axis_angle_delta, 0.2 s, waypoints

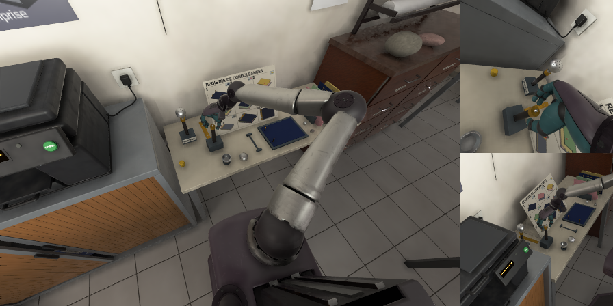R 590 77 167, 0 0 -100, 54 84 0, 37, tips 15 20 124, 24 73 125, 6 73 126, -10 40 66, -21 40 59. Camera 12 135 776, 55 -14 -82, -24 -97 0

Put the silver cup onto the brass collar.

position: 0.0 -0.1 0.6; gripper: 6.7; thumb: 0.0 -1.8 0.0; index: 0.0 1.8 0.0; middle: 0.0 1.8 0.0; ring: 0.0 0.0 0.0; little: 0.0 -0.1 0.1
